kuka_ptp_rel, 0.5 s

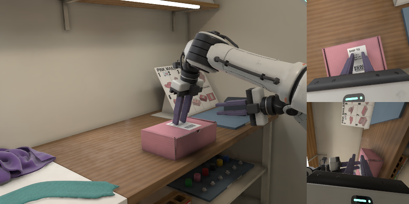R joints 11 20 -37 141 -26 -72 127, 504 -128 132, 98 6 -17, -17 -2 -99, 20. L joints 108 -1 -109 56 102 -73 49, 618 -20 94, 30 -3 -95, -11 -99 0, 30. Torso joints 305. Base. Camera -17 806 380, 67 -72 -20, -74 -67 -4

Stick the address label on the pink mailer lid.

R: GRIP(19.9)
L: PTP_REL {A1 0.91, A2 1.70, A3 0.06, A4 4.83, A5 -0.62, A6 0.41, A7 3.03}
